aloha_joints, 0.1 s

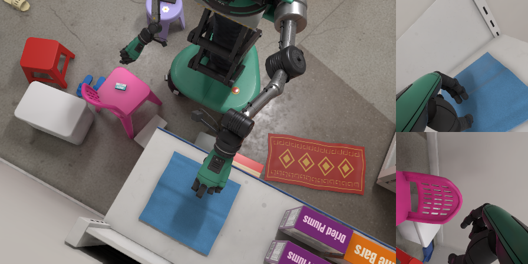R joints -27 36 -17 102 -60 -47 46, 309 -399 578, 20 -76 -61, 96 26 -1, 34, tips 15 13 125, 15 80 126, 7 43 74, -10 40 66, -21 39 60. L joints 108 22 -55 41 53 -72 12, 764 254 1173, 22 0 -97, -97 0 -22, 26, tips 16 -26 124, 24 -67 125, 6 -68 125, -10 -40 66, -22 -39 60. Torso joints 212. Camera 909 293 2189, -25 -11 -96, -47 88 2
[1.882, 0.392, -0.956, 0.712, 0.923, -1.249, 0.217, 0.28, 0.016, -0.026, 0.124, 0.024, -0.067, 0.125, 0.006, -0.068, 0.125, -0.010, -0.040, 0.066, -0.022, -0.039, 0.060, -0.480, 0.628, -0.292, 1.777, -1.044, -0.825, 0.797, 0.35, 0.015, 0.013, 0.125, 0.015, 0.080, 0.126, 0.007, 0.043, 0.074, -0.010, 0.040, 0.066, -0.021, 0.039, 0.060, 0.212]

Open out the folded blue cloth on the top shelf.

[1.879, 0.393, -0.956, 0.714, 0.922, -1.247, 0.218, 0.28, 0.015, -0.026, 0.124, 0.024, -0.067, 0.125, 0.007, -0.068, 0.126, -0.010, -0.040, 0.066, -0.022, -0.039, 0.060, -0.480, 0.628, -0.292, 1.777, -1.044, -0.825, 0.797, 0.35, 0.015, 0.013, 0.125, 0.015, 0.081, 0.126, 0.007, 0.043, 0.074, -0.010, 0.040, 0.066, -0.021, 0.039, 0.060, 0.212]
